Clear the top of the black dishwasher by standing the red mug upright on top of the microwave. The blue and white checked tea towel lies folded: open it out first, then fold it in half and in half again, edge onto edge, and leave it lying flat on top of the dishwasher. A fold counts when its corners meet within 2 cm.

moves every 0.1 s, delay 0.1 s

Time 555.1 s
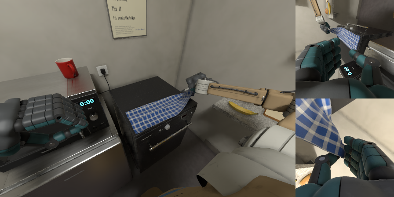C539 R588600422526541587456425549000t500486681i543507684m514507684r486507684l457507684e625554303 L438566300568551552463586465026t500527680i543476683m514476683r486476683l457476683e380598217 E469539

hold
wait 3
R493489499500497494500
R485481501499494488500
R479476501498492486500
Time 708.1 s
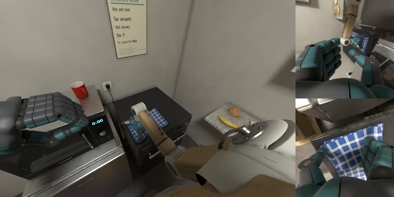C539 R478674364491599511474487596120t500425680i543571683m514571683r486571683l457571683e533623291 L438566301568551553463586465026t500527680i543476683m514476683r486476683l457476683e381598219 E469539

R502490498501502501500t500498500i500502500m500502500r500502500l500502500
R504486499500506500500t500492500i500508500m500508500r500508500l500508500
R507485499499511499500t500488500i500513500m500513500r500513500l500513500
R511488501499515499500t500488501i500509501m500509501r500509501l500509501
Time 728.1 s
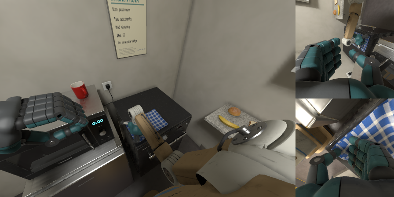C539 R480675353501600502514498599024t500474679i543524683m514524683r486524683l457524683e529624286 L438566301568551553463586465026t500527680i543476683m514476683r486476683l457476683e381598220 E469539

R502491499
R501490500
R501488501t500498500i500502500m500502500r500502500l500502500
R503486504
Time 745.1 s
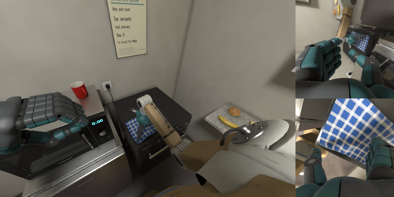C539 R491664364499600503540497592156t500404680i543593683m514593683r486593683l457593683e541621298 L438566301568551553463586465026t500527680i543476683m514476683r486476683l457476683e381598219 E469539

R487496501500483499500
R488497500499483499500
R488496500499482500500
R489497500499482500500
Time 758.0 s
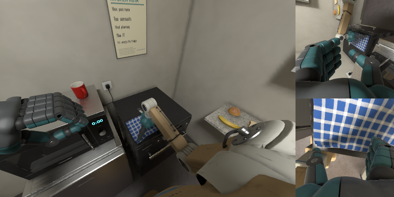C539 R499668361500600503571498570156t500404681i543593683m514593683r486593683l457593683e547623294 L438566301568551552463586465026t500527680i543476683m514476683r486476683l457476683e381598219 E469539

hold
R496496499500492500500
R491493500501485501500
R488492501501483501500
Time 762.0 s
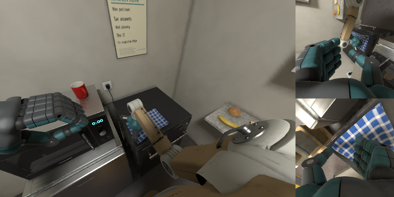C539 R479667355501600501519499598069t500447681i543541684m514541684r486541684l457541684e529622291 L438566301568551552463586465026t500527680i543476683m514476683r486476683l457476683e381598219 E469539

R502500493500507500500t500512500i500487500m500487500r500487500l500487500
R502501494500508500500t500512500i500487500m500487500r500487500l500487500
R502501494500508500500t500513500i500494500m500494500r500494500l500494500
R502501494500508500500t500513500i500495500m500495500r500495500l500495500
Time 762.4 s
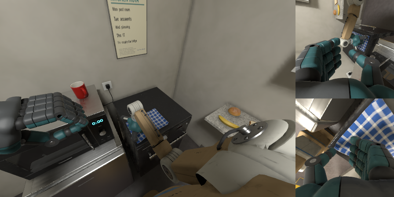C539 R480667352501600502531498595042t500458681i543526684m514526684r486526684l457526684e528623288 L438566301568551552463586465026t500527680i543476683m514476683r486476683l457476683e381598219 E469539

R502501494500507500500t500513500
R501500496500504500500t500503499i500497499m500497499r500497499l500497499
R501499498t500508497i500495498m500495498r500495498l500495498
Rt500505500i500499500m500499500r500499500l500499500
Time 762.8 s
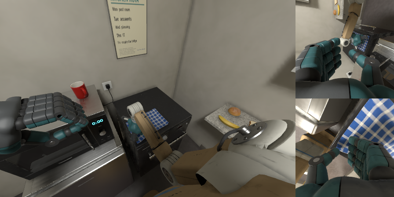C539 R480668351501600502538498592028t500469681i543522683m514522683r486522683l457522683e528624285 L438566301568551552463586465026t500527680i543476683m514476683r486476683l457476683e381598219 E469539

Rt500506499i500499500m500499500r500499500l500499500
Rt500509497i500497499m500497499r500497499l500497499
Rt500502500i500501500m500501500r500501500l500501500
Rt500502500i500499500m500499500r500499500l500499500
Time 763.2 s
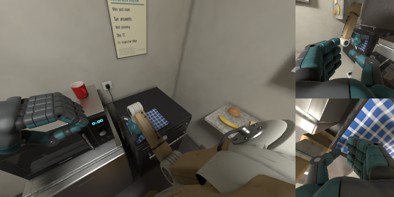C539 R480668351501600502538498592018t500476679i543520683m514520683r486520683l457520683e528624285 L438566301568551553463586465026t500527680i543476683m514476683r486476683l457476683e381598219 E469539

Rt500498502i500503501m500503501r500503501l500503501
hold
Rt500499501
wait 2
R501502499
R501506499
R501508498
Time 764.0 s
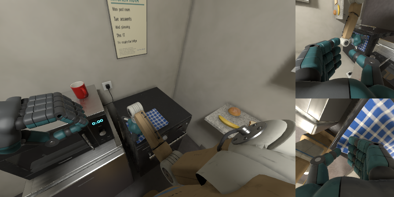C539 R480669351501600502538498592022t500474680i543522683m514522683r486522683l457522683e528624285 L438566301568551553463586465026t500527680i543476683m514476683r486476683l457476683e381598219 E469539

R500508498
R500506498
R500505498
R500504497
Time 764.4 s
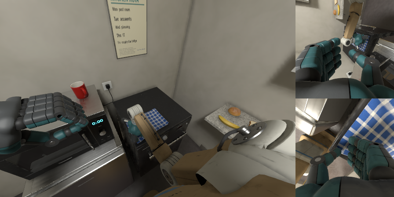C539 R480673350501600501538498592022t500474680i543522683m514522683r486522683l457522683e528624284 L438566301568551553463586465026t500527680i543476683m514476683r486476683l457476683e381598219 E469539

R501504497
R501503498
R501503498
R500503498
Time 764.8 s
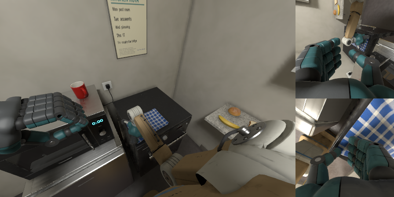C539 R480675349501600502538498592022t500474680i543522683m514522683r486522683l457522683e528624283 L438566301568551553463586465026t500527680i543476683m514476683r486476683l457476683e381598219 E469539

R501503499
hold
hold
hold
R502502500t500502500
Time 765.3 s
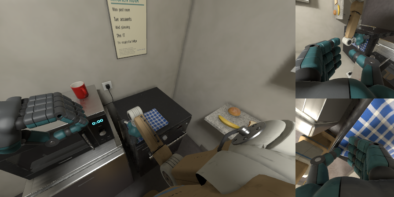C539 R479675350501600502538498592022t500475680i543522683m514522683r486522683l457522683e528625283 L438566301568551553463586465026t500527680i543476683m514476683r486476683l457476683e381598220 E469539

R502502502t500507498i500497499m500497499r500497499l500497499
R503502503t500513495i500495498m500495498r500495498l500495498
R504502503t500519493i500492498m500492498r500492498l500492498
R503501502
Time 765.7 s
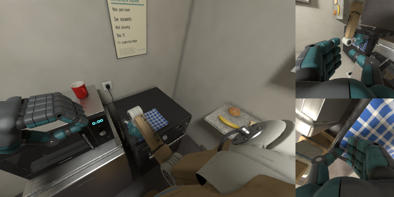C539 R480676351501600502538498592011t500481678i543519682m514519682r486519682l457519682e528624284 L438566301568551553463586465026t500527680i543476683m514476683r486476683l457476683e381598220 E469539

Rt500510496i500495499m500495499r500495499l500495499
Rt500504499i500497500m500497500r500497500l500497500
Rt500500501i500498501m500498501r500498501l500498501
Rt500498502i500500501m500500501r500500501l500500501
Rt500497503
Rt500496502
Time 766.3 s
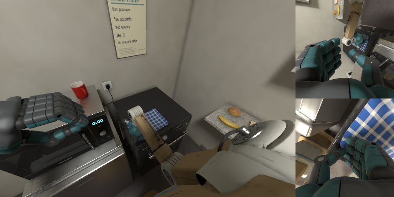C539 R480676351501600502538498592001t500488677i543514682m514514682r486514682l457514682e529624284 L438566301568551553463586465026t500527680i543476683m514476683r486476683l457476683e381598220 E469539

Rt500496502i500501501l500501501
Rt500496502m500501501r500501501
hold
Rt500497502
hold
R502501499
R502499499
R502497499t500498500
R501496499t500496500i500503500m500503500r500503500l500503500
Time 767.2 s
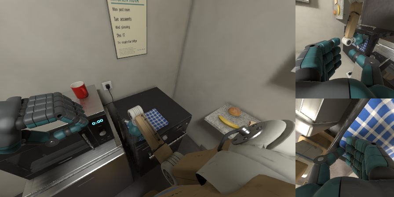C539 R480675351501600502538498592006t500483680i543515683m514515683r486515683l457515683e529624284 L438566301568551553463586465026t500527680i543476683m514476683r486476683l457476683e381598220 E469539

R501496499t500494500i500505500m500505500r500505500l500505500
R500497498t500490500i500509500m500509500r500509500l500509500
R500497497t500494500i500505500m500505500r500505500l500505500
Rt500491500i500507500m500507500r500507500l500507500
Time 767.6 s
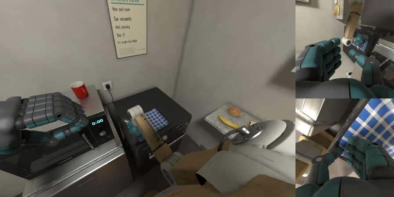C539 R480674350501600502538498592019t500477680i543521683m514521683r486521683l457521683e529624284 L438566301568551553463586465026t500527680i543476683m514476683r486476683l457476683e381598219 E469539

R501498498t500495500i500504500m500504500r500504500l500504500
R501497498t500493500i500506500m500506500r500506500l500506500
R501495499
R501491500
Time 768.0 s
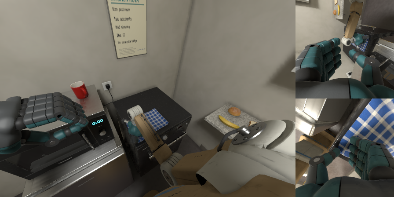C539 R480674350501600502538498592031t500470680i543527683m514527683r486527683l457527683e528624283 L438566301568551553463586465026t500527680i543476683m514476683r486476683l457476683e381598219 E469539

R501488500
R502487501
R504487505
R506487511
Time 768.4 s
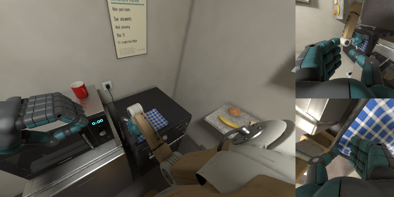C539 R480669350501600502538498592035t500468680i543529683m514529683r486529683l457529683e528624284 L438566301568551553463586465026t500527680i543476683m514476683r486476683l457476683e381598219 E469539

R507488515
R507492515
R506496510
R503497504
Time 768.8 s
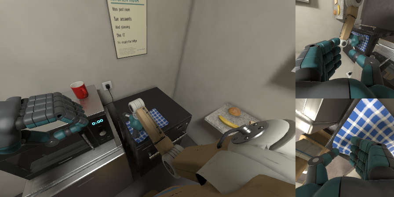C539 R482666356501600501538498592035t500468680i543529683m514529683r486529683l457529683e530622291 L438566301568551553463586465026t500527680i543476683m514476683r486476683l457476683e381598219 E469539

hold
R501498499
hold
R503499500501502500500t500494500i500506500m500506500r500506500l500506500
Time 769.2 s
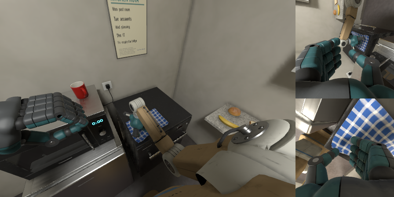C539 R483665357501600501538498592035t500468680i543529683m514529683r486529683l457529683e531622293 L438566301568551553463586465026t500527680i543476683m514476683r486476683l457476683e381598219 E469539

R507500499501506500500t500488500i500512500m500512500r500512500l500512500
R510500498500509501500t500483500i500516500m500516500r500516500l500516500
R511500498500510501500t500481500i500518500m500518500r500518500l500518500
R511501498500510500500t500480500i500518500m500518500r500518500l500518500
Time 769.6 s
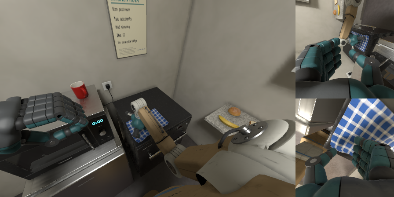C539 R485666357501600502547498588059t500457680i543542683m514542683r486542683l457542683e533623292 L438566301568551552463586465026t500527680i543476683m514476683r486476683l457476683e381598219 E469539

R510501497500509500500t500481500i500517500m500517500r500517500l500517500
R510500498500509500500i500511500m500511500r500511500l500511500
R511500498500509500500
R511500498500509501500
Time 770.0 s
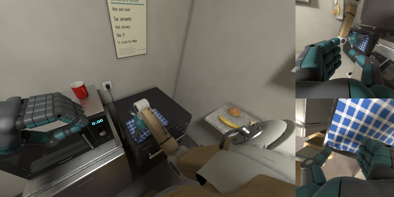C539 R489666356501600502559498581095t500439680i543560683m514560683r486560683l457560683e537624291 L438566301568551552463586465026t500527680i543476683m514476683r486476683l457476683e381598219 E469539

R510500498501510501500
R510500498501510500500
R511500497500509500500
R511500498500509500500
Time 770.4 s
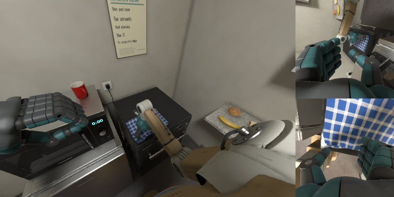C539 R493667356500600503570498571099t500436680i543561683m514561683r486561683l457561683e540625290 L438566301568551552463586465026t500527680i543476683m514476683r486476683l457476683e381598219 E469539

R510500498500509500500
R508500498500507500500
hold
R501499499500501500500
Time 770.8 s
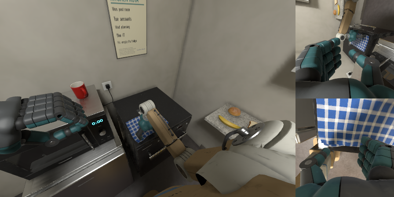C539 R497668355501600503578498563099t500436680i543561683m514561683r486561683l457561683e544625289 L438566301568551552463586465026t500527680i543476683m514476683r486476683l457476683e381598219 E469539

hold
hold
hold
R498497499500492501500t500497500i500503500m500503500r500503500l500503500
R494495499500484501500t500492500i500508500m500508500r500508500l500508500
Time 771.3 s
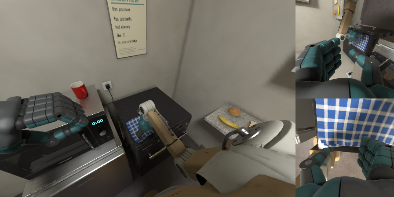C539 R497668355501600503577498564099t500436680i543561683m514561683r486561683l457561683e544625289 L438566301568551552463586465026t500527680i543476683m514476683r486476683l457476683e381598219 E469539

R492495498501481501500t500486500i500513500m500513500r500513500l500513500
R492495498501481500500t500483500i500514500m500514500r500514500l500514500
R492496497500481500500t500482500i500518500m500518500r500518500l500518500
R492496498500481501500t500480500i500514501m500514501r500514501l500514501
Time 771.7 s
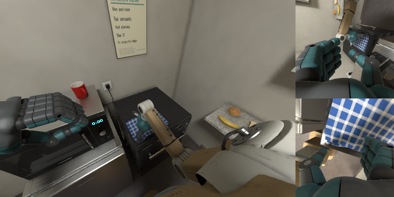C539 R493666355499600503556498583126t500423681i543575684m514575684r486575684l457575684e542625289 L438566301568551552463586465026t500527680i543476683m514476683r486476683l457476683e381598219 E469539

R493496498500482501500t500486501i500514500m500514500r500514500l500514500
R492496498500482501500
R492497498500482501500t500494499i500506499m500506499r500506499l500506499
R492498498500481500500
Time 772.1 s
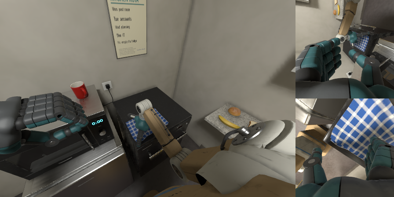C539 R489665354497600503531498595156t500406681i543591684m514591684r486591684l457591684e539625289 L438566301568551553463586465026t500527680i543476683m514476683r486476683l457476683e381598219 E469539

R493498497500481500500
R492498497500482500500i500501500m500501500r500501500l500501500
R492499497500482500500
R492499497499481500500
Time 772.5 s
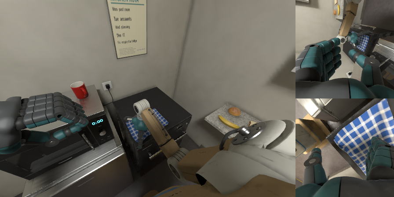C539 R486665353497600502503498600156t500404680i543593683m514593683r486593683l457593683e536624289 L438566301568551553463586465026t500527680i543476683m514476683r486476683l457476683e381598219 E469539

R492498497499481501500
R492498498500482501500
R492498497500482500500
R492498496499482500500
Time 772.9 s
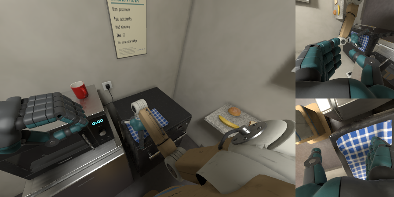C539 R482665352496600500475499597156t500404680i543593683m514593683r486593683l457593683e533624289 L438566301568551553463586465026t500527680i543476683m514476683r486476683l457476683e381598219 E469539

R493498497499483500500
R494499497500484500500
R497499498500490500500
hold
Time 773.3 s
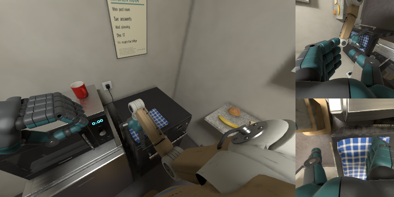C539 R479665351497600498452500588156t500404680i543593683m514593683r486593683l457593683e530623289 L438566301568551553463586465026t500527680i543476683m514476683r486476683l457476683e381598219 E469539

R501498499
hold
R502497500501501501500 Lt500503500i500497500m500497500r500497500l500497500
R504490507503501503500 Lt500509500i500491500m500491500r500491500l500491500
R508481514505502505500 Lt500514500i500486500m500486500r500486500l500486500
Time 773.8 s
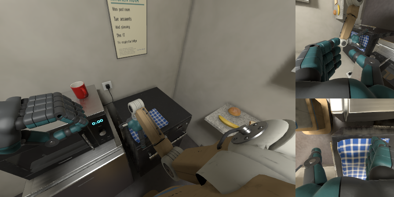C539 R479665351496600498451500587156t500404680i543593683m514593683r486593683l457593683e530623289 L438566301568551553463586465027t500528680i543475683m514475683r486475683l457475683e381598219 E469539

R512474520506502507500 Lt500518500i500483500m500483500r500483500l500483500
R516470522507503508500 Lt500520500i500482500m500482500r500482500l500482500
R520466523508503507500 Lt500521500i500482500m500482500r500482500l500482500
R524464522509503506500 Lt500521500i500482500m500482500r500482500l500482500
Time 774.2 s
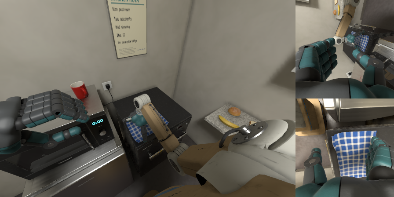C539 R483655359487599507455487588156t500404680i543593683m514593683r486593683l457593683e539623295 L438566301568551553463586465060t500543680i543457683m514457683r486457683l457457683e381598219 E469539

R526463521508504505500 Lt500521500i500481500m500481500r500481500l500481500
R528462521507504504500 Lt500521500i500481500m500481500r500481500l500481500
R528463521507504504500 Lt500521500i500483500m500483500r500483500l500483500
R529464521508504504500 Lt500520500i500486500m500486500r500486500l500486500
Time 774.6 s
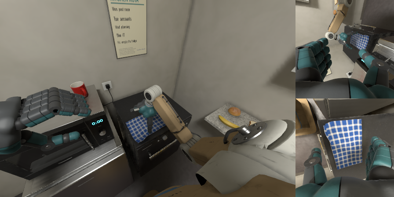C539 R493639369480596520461473588156t500404680i543593683m514593683r486593683l457593683e555618304 L438566301568551552463586465105t500565681i543435684m514435684r486435684l457435684e381598219 E469539

R530465520508503504500 Lt500520500i500481500m500481500r500481500l500481500
R530465519507503503500 Lt500520499i500483500m500483500r500483500l500483500
R528468517506503503500
R525472515506503503500 Li500494499m500494499r500494499l500494499
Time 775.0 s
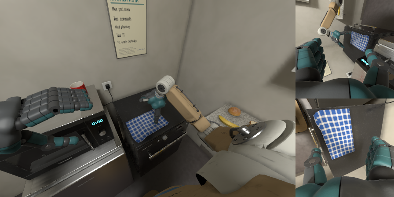C539 R505625378477592532467462586156t500404680i543593683m514593683r486593683l457593683e576607313 L438566301568551552463586465150t500588681i543413684m514413684r486413684l457413684e381598219 E469539

R521477512505503502500
R517481509504502502500
R514484507504501502500 Li500499500m500499500r500499500l500499500
R511488505503501501500
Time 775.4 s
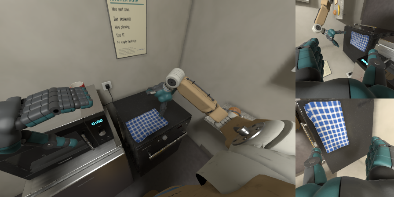C539 R514615384475588539472455585156t500404680i543593683m514593683r486593683l457593683e593593317 L438566301568551552463586465156t500597680i543407683m514407683r486407683l457407683e381598219 E469539

R506493502
hold
hold
hold
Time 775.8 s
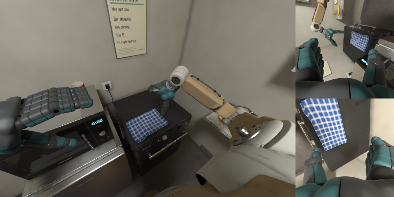C539 R516612386474587542473452584156t500404680i543593683m514593683r486593683l457593683e598587318 L437566301568551552463586465156t500597680i543407683m514407683r486407683l457407683e380598219 E469539

hold
L501498498
R500497497
hold
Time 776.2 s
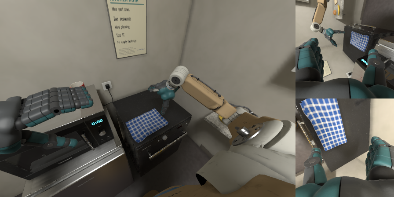C539 R516612386474587542473452584156t500404680i543593683m514593683r486593683l457593683e598587318 L438566301568551552463586465156t500597680i543407683m514407683r486407683l457407683e381598219 E469539

hold
hold
hold
hold
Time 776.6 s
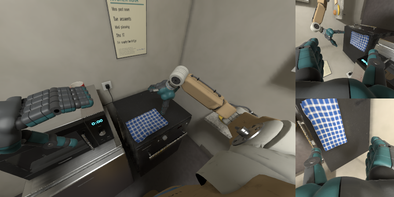C539 R516612386474587542473452584156t500404680i543593683m514593683r486593683l457593683e598587318 L438565301568551552463586465156t500597680i543407683m514407683r486407683l457407683e381598219 E469539

hold
hold
hold
hold
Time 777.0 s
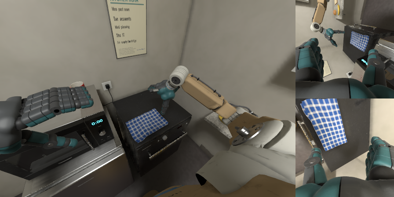C539 R516612386474587542473452584156t500404680i543593683m514593683r486593683l457593683e598587318 L438566301568551552463586465156t500597680i543407683m514407683r486407683l457407683e381598219 E469539

done
